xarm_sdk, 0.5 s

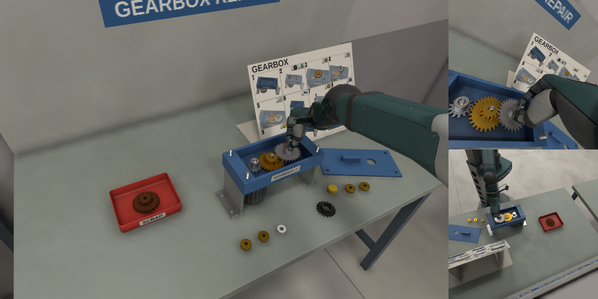R 477 -445 168, 12 7 -99, 50 -86 0, 9, tips 15 30 125, 16 63 126, 7 45 63. Base. Camera 369 170 699, 32 -65 -69, -88 -47 3
arm.set_servo_cartesian([476.9, -444.7, 168.2, 180.0, -8.2, 30.3])
arm.set_gripper_position(80)
arm.move_thumb(15.5, 29.9, 124.7)
arm.move_index(15.8, 62.6, 125.7)
arm.move_middle(6.9, 45.1, 63.2)
base.move(0.0, 0.0, 0.0)

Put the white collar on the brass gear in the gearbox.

arm.set_servo_cartesian([477.0, -444.6, 168.1, 180.0, -8.2, 30.3])
arm.set_gripper_position(205)
arm.move_thumb(15.4, 20.6, 124.7)
arm.move_index(15.7, 73.5, 125.6)
arm.move_middle(5.9, 43.3, 72.4)
